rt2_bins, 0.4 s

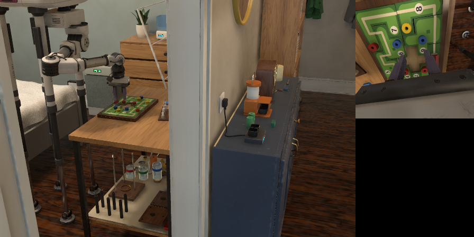R 525 -68 67, 0 0 -100, -100 -10 0, 42. Base. Camera 1566 -1974 820, -32 87 -38, 94 34 -1

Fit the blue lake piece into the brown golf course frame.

0 169 163 127 128 128 131 158 128 128 128
